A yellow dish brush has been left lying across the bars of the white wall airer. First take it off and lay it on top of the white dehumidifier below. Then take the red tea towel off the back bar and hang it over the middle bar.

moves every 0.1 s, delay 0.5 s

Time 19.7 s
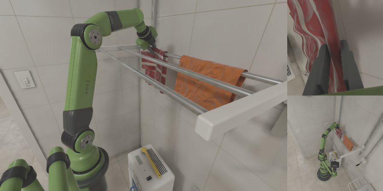C528 R519536446542570558565433535018

R493492496
R493493497
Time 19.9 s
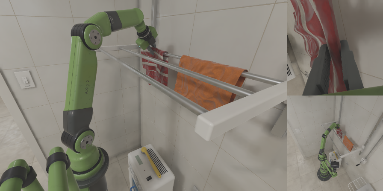C528 R519536446542571557565433535018

R493493497
R494494497
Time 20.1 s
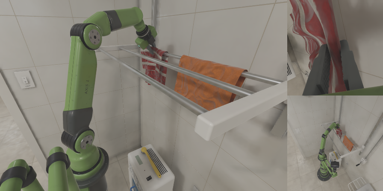C528 R518535446542571557565433535018

R500501500
hold
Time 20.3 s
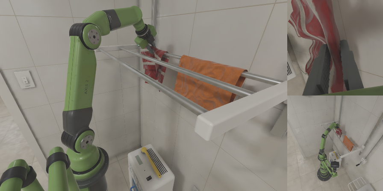C528 R517534445542571557565433535018

hold
hold
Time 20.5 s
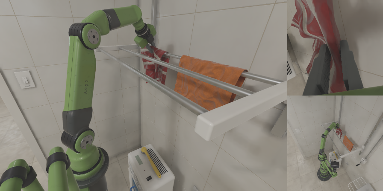C528 R517534445542571557565433535017

hold
R495495497501501500500
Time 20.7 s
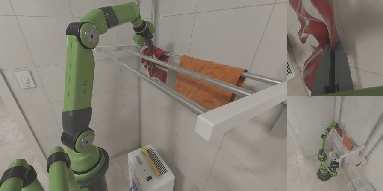C528 R516531444542570558564432535003

R492482495503501496500
R487465491506500491500
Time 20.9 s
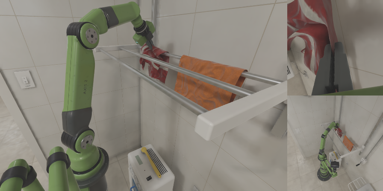C528 R516530444543569558564431535002

R487451490508500486500
R487445489509500483500
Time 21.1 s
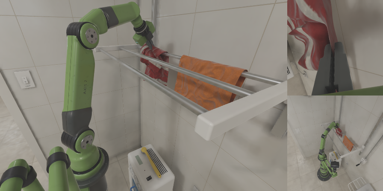C528 R516530444543569558563431535002

R488446490509500482500
R490452491509500482500
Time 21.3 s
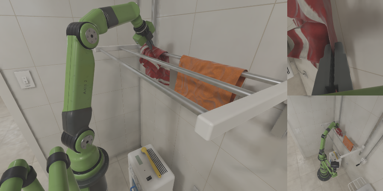C528 R516530444544569558563431535002

R492458493510500482500
R493461494510500482500
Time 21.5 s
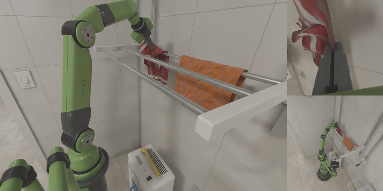C528 R513524443547565560560427532002

R493463493510500482500
R493463493509500482500
